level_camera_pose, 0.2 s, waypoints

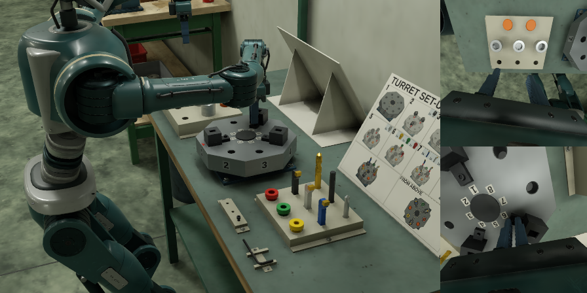R 72 689 1449, 0 100 0, -15 0 99, 8. L -135 517 1723, 0 100 0, 12 0 -99, 54. Base. Camera 798, -2 47 88, 100 4 0
R518672612500600500485500599008 L466629681500600500512500401054 B500500500

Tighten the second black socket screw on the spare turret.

R518673612500600500534500594000
